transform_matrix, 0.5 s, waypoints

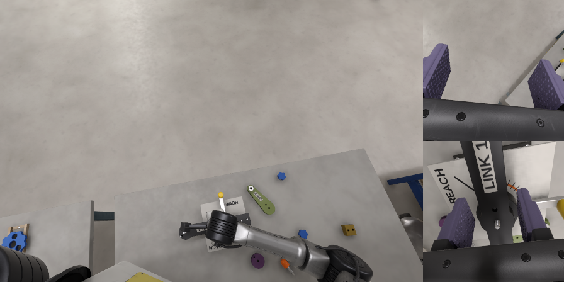R 190 -2 158, -4 8 -100, 85 52 0, 52. L 282 450 787, 76 -19 -62, -40 -89 -21, 94. Base. Head 20 69. Camera 212 19 898, 34 12 -93, 34 -94 0
right matrix: -0.522 0.852 -0.045 0.190 0.849 0.524 0.076 -0.002 0.088 0.002 -0.996 0.158; gripper: 0.052
left matrix: 0.518 -0.396 0.758 0.282 -0.405 -0.894 -0.191 0.450 0.754 -0.208 -0.623 0.787; gripper: 0.094
base: 0.000 0.000 0.000
head: 0.352 1.200

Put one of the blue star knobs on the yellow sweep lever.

right matrix: -0.773 0.632 -0.053 0.275 0.631 0.775 0.041 -0.065 0.067 -0.002 -0.998 0.176; gripper: 0.061
left matrix: 0.518 -0.396 0.758 0.282 -0.404 -0.894 -0.191 0.450 0.754 -0.208 -0.623 0.787
